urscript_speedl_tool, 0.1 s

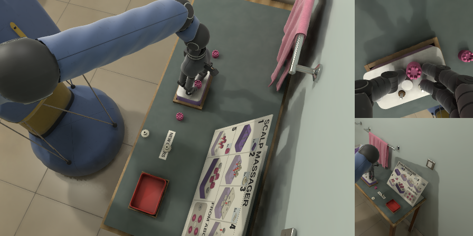R 11 1025 553, 0 100 -1, -70 -1 -72, 25, tips 0 -25 177, 15 23 178, -15 22 178. Camera 1114, -5 93 37, 100 5 0

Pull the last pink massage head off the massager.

speedl(in_tool([0.000, 0.000, 0.000, 0.00, 0.00, 0.00]), a=5)
rq_move(213)
set_thumb([0.000, 0.019, -0.006])
set_index([0.000, 0.000, 0.000])
set_middle([0.000, 0.000, 0.000])
